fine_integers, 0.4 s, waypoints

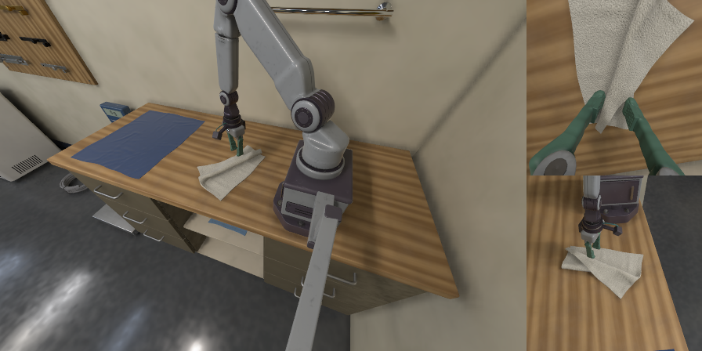R 322 -123 969, 0 -1 -100, 86 -52 1, 30. Camera 26 385 1426, 23 -65 -73, -94 -33 0
32162,-12344,96852,27286,15410,-51,3024

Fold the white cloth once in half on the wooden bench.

46208,-3954,94332,29520,10625,72,3024
